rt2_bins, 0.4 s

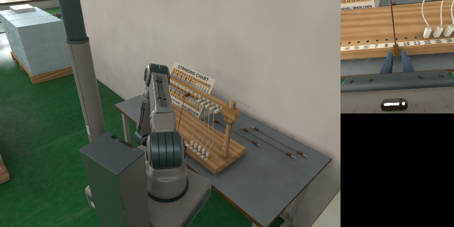R 471 275 74, 84 -21 -50, -24 -97 0, 20. Base. Camera -416 -369 977, 67 49 -55, 59 -81 0

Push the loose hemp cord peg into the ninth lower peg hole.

0 133 128 126 128 128 128 199 128 128 128
